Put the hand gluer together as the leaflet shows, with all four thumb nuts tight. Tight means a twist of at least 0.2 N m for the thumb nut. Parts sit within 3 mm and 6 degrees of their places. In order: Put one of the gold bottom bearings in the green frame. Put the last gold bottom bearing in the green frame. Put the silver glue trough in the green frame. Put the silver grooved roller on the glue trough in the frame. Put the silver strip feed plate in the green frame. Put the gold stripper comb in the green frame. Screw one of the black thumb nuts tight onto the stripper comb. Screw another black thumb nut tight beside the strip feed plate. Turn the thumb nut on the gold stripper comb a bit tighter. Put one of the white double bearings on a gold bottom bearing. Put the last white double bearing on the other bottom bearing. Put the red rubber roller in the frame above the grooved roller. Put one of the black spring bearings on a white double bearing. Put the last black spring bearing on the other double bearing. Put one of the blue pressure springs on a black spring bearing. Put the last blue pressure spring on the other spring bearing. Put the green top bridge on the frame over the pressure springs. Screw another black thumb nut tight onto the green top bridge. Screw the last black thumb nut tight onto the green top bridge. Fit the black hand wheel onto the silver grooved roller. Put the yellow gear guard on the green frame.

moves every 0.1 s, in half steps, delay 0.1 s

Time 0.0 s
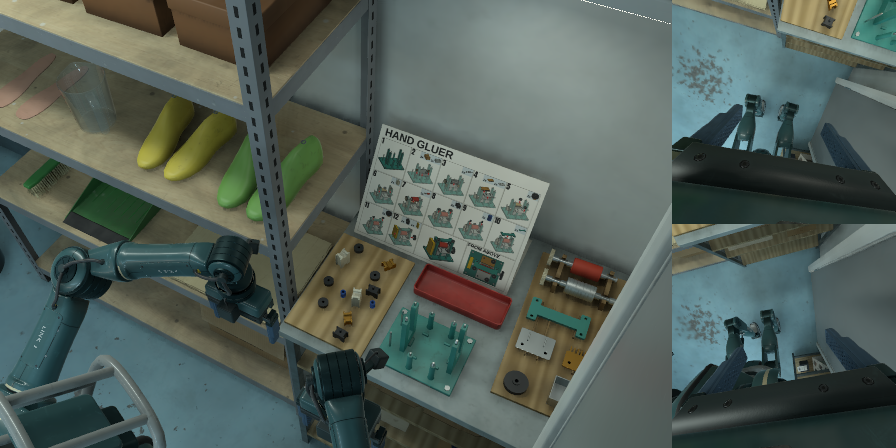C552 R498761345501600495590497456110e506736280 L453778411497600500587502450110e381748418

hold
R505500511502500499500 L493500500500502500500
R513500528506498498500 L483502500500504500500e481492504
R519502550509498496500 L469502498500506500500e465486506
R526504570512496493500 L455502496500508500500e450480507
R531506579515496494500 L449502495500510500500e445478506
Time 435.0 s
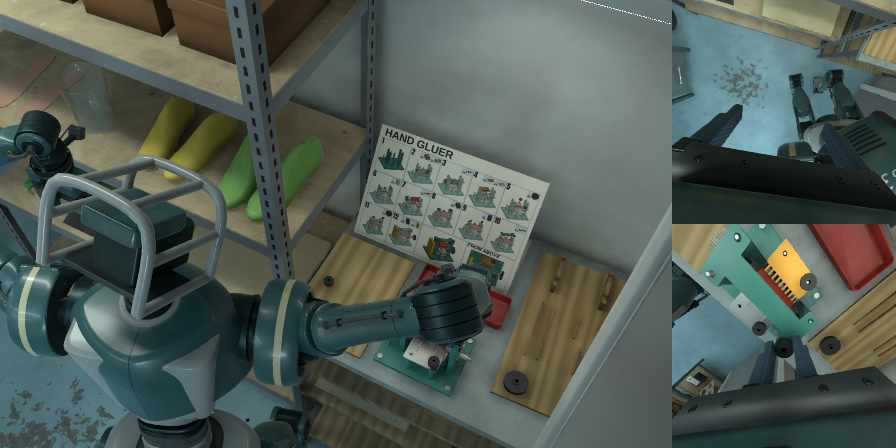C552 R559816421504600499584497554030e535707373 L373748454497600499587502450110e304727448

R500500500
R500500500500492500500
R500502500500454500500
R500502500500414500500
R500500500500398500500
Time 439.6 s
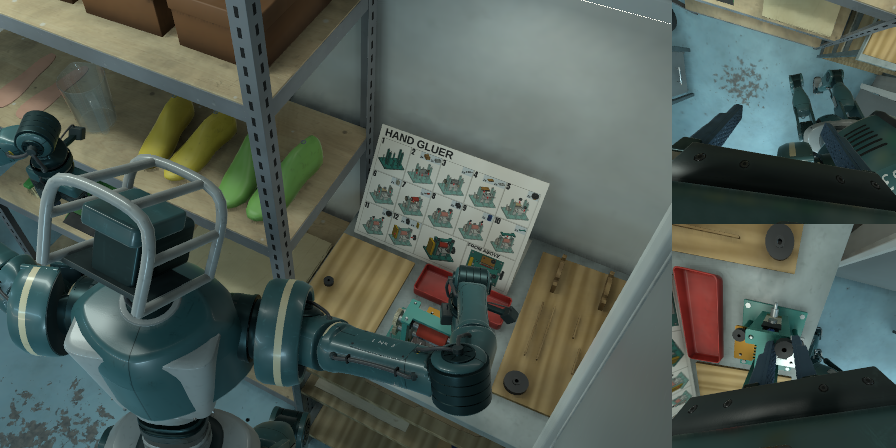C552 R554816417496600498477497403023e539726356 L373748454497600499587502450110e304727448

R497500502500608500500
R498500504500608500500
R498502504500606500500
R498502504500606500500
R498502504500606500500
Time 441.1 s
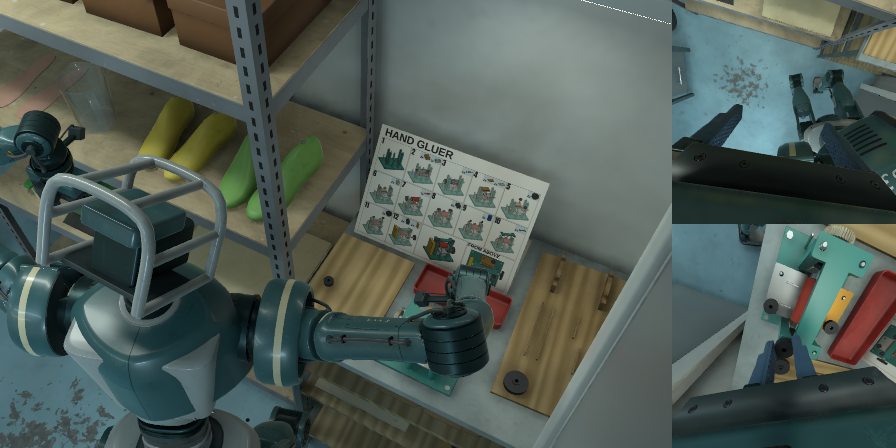C552 R557817423503600503511497599023e537714366 L373748454497600499587502450110e304727448

R502502503499606498500
R501502502499606498500e495480524
R501500502499600498500
R501500502500562500500
R501500502500522500500
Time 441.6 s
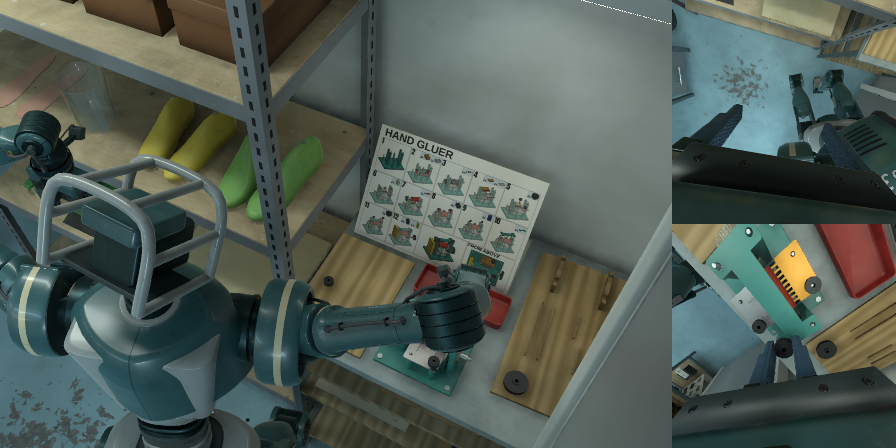C552 R559817421504600499583497556023e535709372 L373748454497600499587502450110e304727448

hold
hold
R501500502500500500514
R501500502500500500510
hold
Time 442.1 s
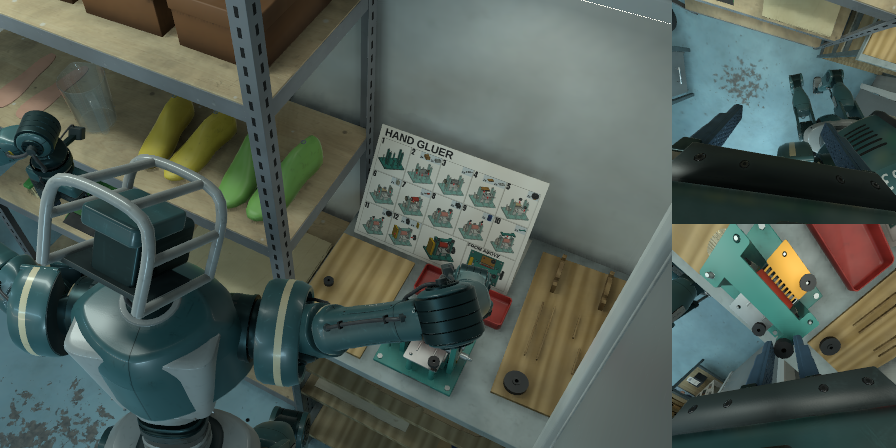C552 R559817421504600499584497554037e535709372 L373748454497600499587502450110e304727448

hold
R500500497500492500500
R499500498500454500500
R499502498500414500500
R500500500500398500500
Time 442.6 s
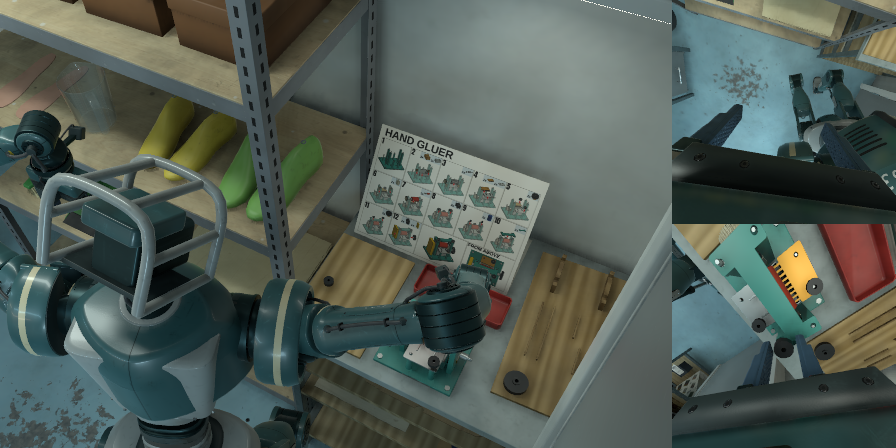C552 R559817422504600500561497579033e536711370 L373748454497600499587502450110e304727448

R500500500500394500500
R500500500500392500500
R500500500500394500500
R502500499500394500500
R500500500500394500500e505524479
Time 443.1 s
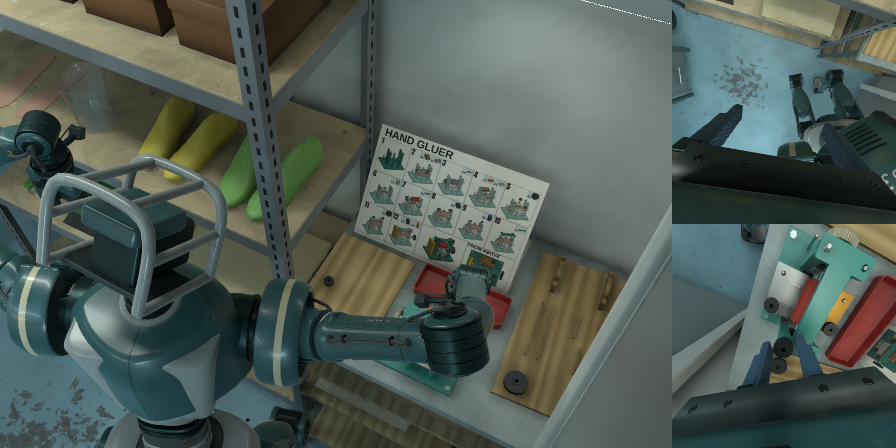C552 R556817424502600504466497594033e538716364 L373748454497600499587502450110e304727448

R500500500500394500500
R500500500500394500500
R500500500500394500500
R498500501500394500500
R498500501500394500500
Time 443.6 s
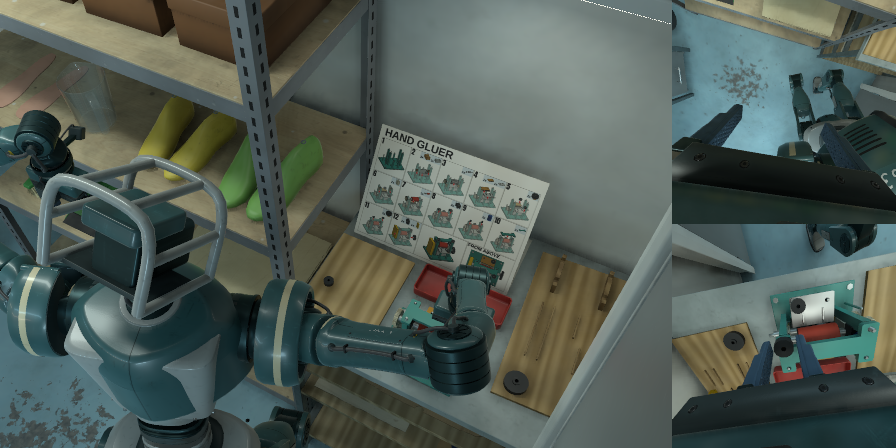C552 R553817423498600504403497522033e539721360 L373748454497600499587502450110e304727448

R500500500500392500500
R500500500501394502500
R500500500500394500500
R500500500500394500500e505518489
R500500500500392500500
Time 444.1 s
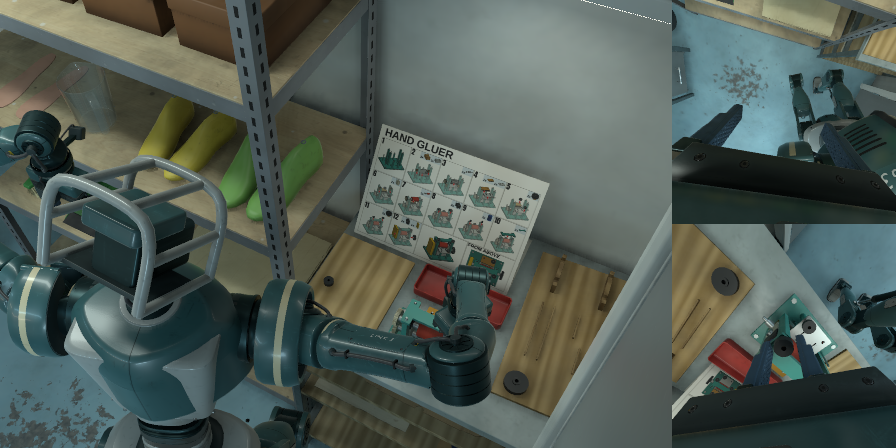C552 R552817419495600500429497429033e539725357 L373748454497600499587502450110e304727448

R502502499500392500500
R500502500500394500500
R500500500500394500500
R500498500500392500500
R500500500500392500500e502516493
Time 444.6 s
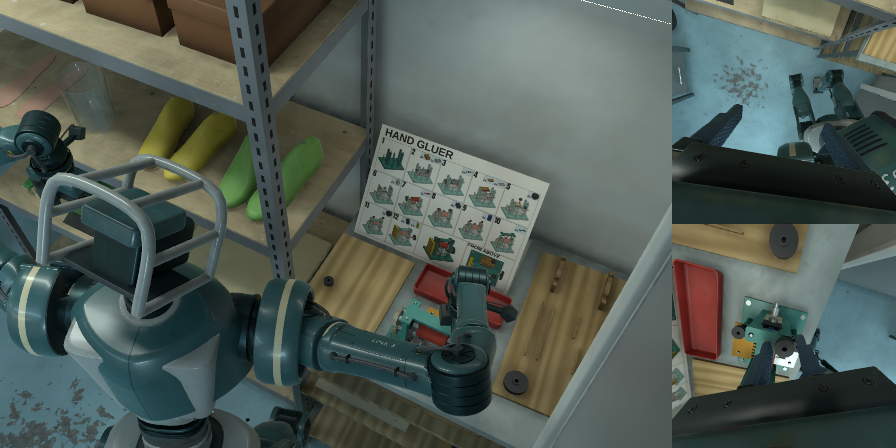C552 R555817417497600497522497403033e540727356 L373748454497600499587502450110e304727448

R500500500500394500500
R501500502500394500500
R500500500499402498500
R500500500500438500500
R500500500500476500500
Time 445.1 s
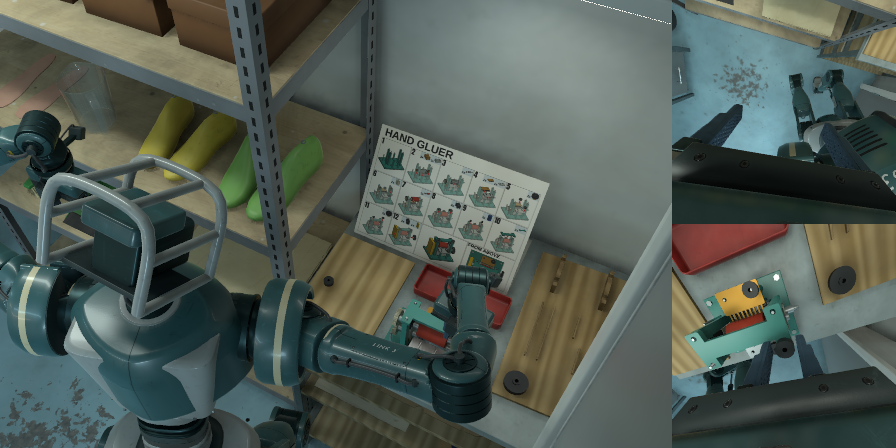C552 R558817418501600496589497454033e540730354 L373748454497600499587502450110e304727448

hold
hold
R500500500500502500467
hold
hold
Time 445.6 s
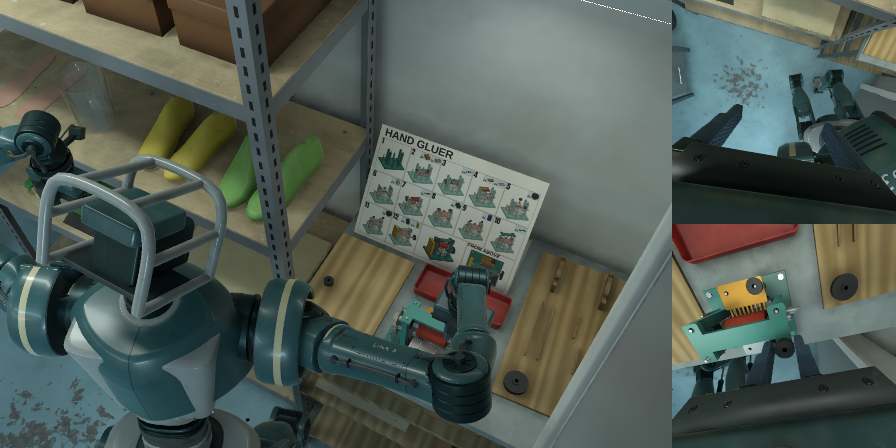C552 R558817417501600496589497455025e540729354 L373748454497600499587502450110e304727448

R498500501
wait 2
R498500501500544500500
R498500501500590500500
R498500501500606500500e500496503
R498500501500606500500
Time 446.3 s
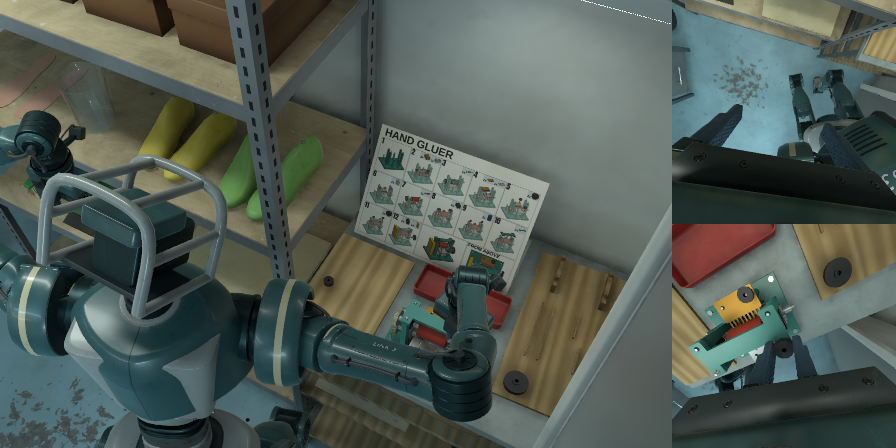C552 R557817417499600495563497422025e540728355 L373748454497600499587502450110e304727448

R498500501500608500500
R498500501500608500500
R498500501500608500500
R497500502500608500500e499494506
R498500504500608500500
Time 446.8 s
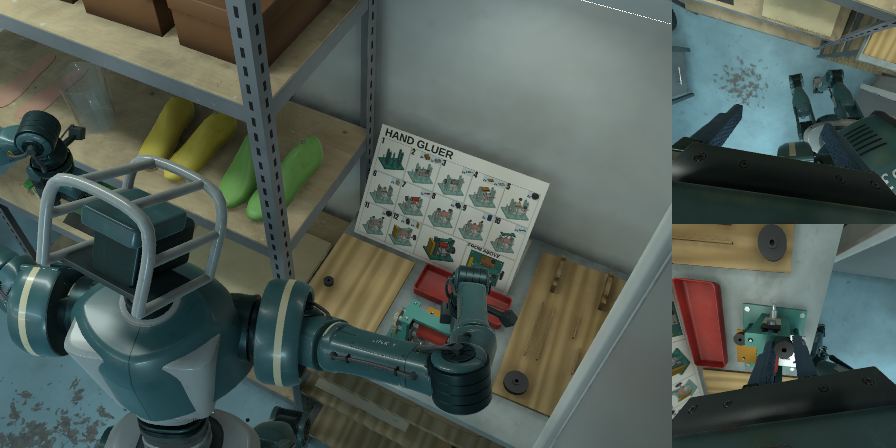C552 R553817418496600498468497405025e539726357 L373748454497600499587502450110e304727448

R498500504501608502500
R498500504501608502500
R498500504500608500500
R498500504500608500500e500490507
R498500504502608499500
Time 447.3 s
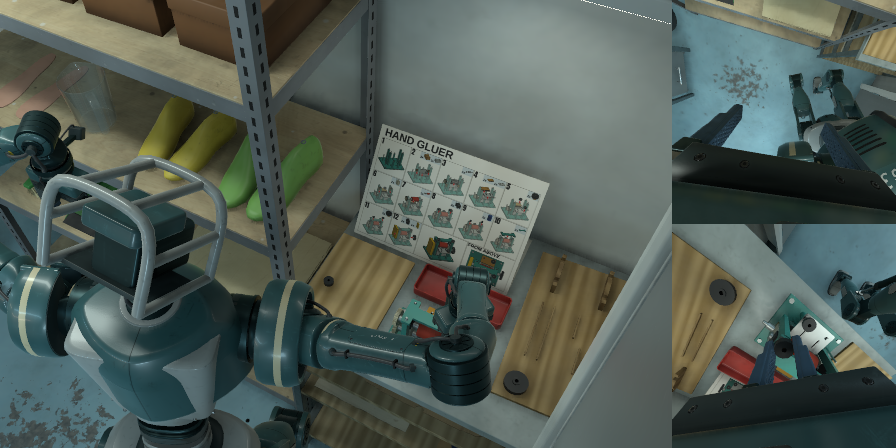C552 R552817421496600502403497476025e539723359 L373748454497600500587502450110e304727448

R498500504502608499500
R501500504502610499500
R501500504502610499500
R501500504502608499500
R501500504500608500500e498486511
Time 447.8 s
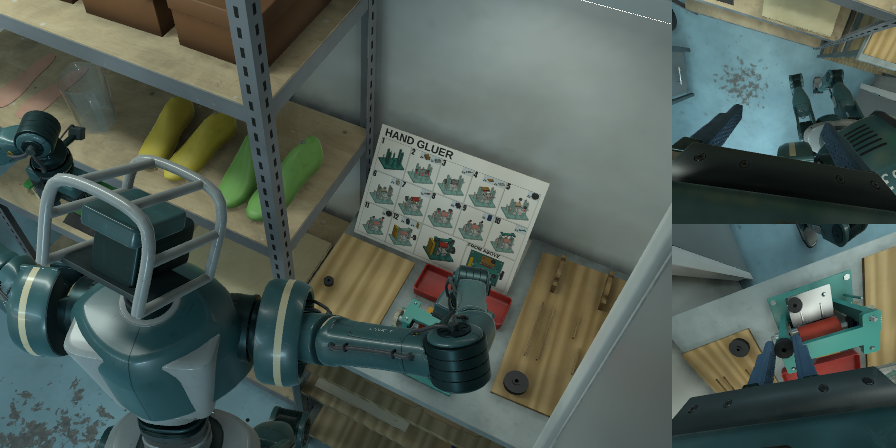C552 R554817423500600504428497569025e538718362 L373748454497600499587502450110e304727448

R502500503499608498500
R502500503499608498500
R502500503499604498500
R502500503499580498500
R502500503500552500500
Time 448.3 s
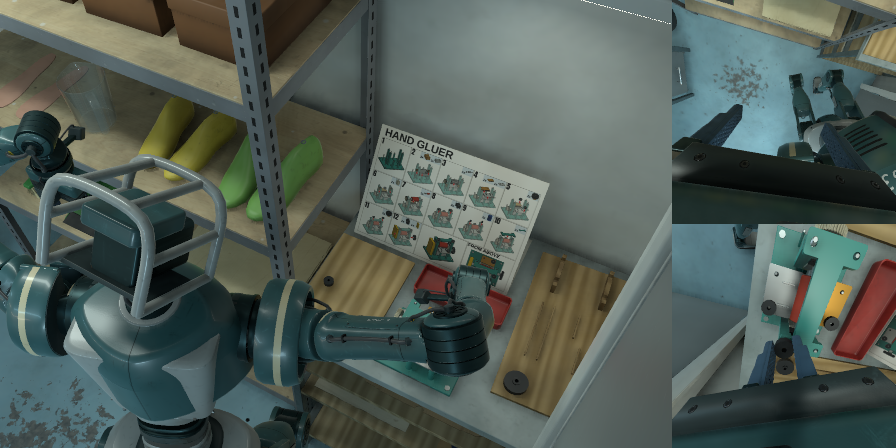C552 R558817423504600502516497599025e537714367 L373748454497600499587502450110e304727448

R500500500500486500500
hold
hold
hold
hold
